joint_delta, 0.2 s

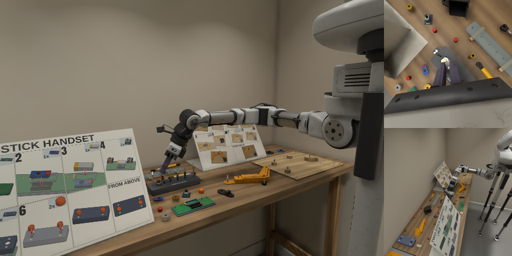R joints 13 90 -87 105 -106 67 35, 679 411 83, 25 43 -87, 87 -50 0, 10. Torso joints 617. Base. Camera -87 680 379, 87 -46 -17, -47 -88 -3

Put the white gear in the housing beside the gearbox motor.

R502491489502488492502490 B500500500
